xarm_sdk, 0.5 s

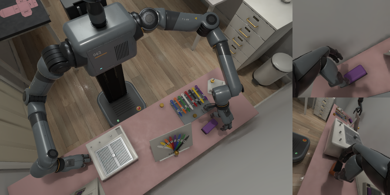R 410 -405 59, 0 0 -100, 39 92 0, 43, tips 17 17 123, 26 76 125, 6 76 124, -13 40 67. L 651 345 128, 0 0 -100, -99 -13 0, 67, tips 16 -5 123, 27 -89 124, 6 -89 125, -13 -41 67. Base. Camera 612 -144 1043, -31 23 -92, 54 84 3
right.set_servo_cartesian([410.3, -405.5, 59.1, -180.0, 0.0, 157.0])
right.set_gripper_position(379)
right.move_thumb(16.7, 17.1, 123.4)
right.move_index(26.2, 76.3, 124.6)
right.move_middle(5.6, 76.4, 124.4)
right.move_ring(-13.1, 40.2, 67.2)
left.set_servo_cartesian([650.6, 344.6, 128.1, 179.9, 0.1, -82.6])
left.set_gripper_position(593)
left.move_thumb(16.4, -5.2, 123.0)
left.move_index(27.4, -88.7, 124.4)
left.move_middle(5.6, -88.7, 124.6)
left.move_ring(-13.1, -40.5, 66.6)
base.move(0.0, 0.0, 0.0)

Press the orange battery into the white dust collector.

right.set_servo_cartesian([410.5, -405.6, 46.7, -180.0, 0.1, 157.0])
right.set_gripper_position(381)
right.move_thumb(16.7, 17.0, 123.1)
right.move_index(26.1, 76.4, 124.4)
right.move_middle(5.6, 76.5, 124.3)
right.move_ring(-13.1, 40.2, 67.3)
left.set_servo_cartesian([650.5, 344.6, 128.0, 179.9, 0.1, -82.6])
left.set_gripper_position(594)
left.move_thumb(16.5, -5.1, 123.0)
left.move_index(27.2, -88.9, 124.4)
left.move_middle(5.6, -88.9, 124.6)
left.move_ring(-13.3, -40.4, 66.1)
